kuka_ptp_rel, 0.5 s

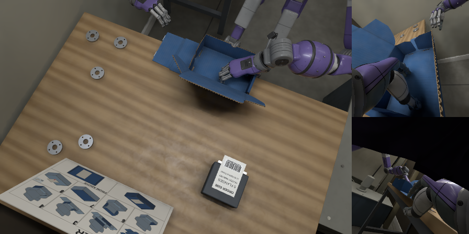R joints 26 50 7 64 139 -101 -103, 361 -354 800, 15 77 -61, 18 59 79, 30, tips 15 24 124, 21 69 126, 4 70 125, -13 70 122. L joints 72 35 -55 117 52 -70 10, 449 6 817, -3 -4 -100, -56 83 -2, 80, tips 15 1 125, 21 -94 125, 4 -94 125, -13 -94 122. Torso joints 368. Base. Camera 963 47 1792, -25 -15 -96, -49 87 -1

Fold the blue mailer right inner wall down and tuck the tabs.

R: GRIP(30.0)
L: PTP_REL {A1 -0.43, A2 -0.12, A3 -0.19, A4 -0.50, A5 -0.39, A6 0.55, A7 -0.36}
L: GRIP(80.1)
L: SET_middle({middle_x 1.0, middle_y -0.9, middle_z -0.1})
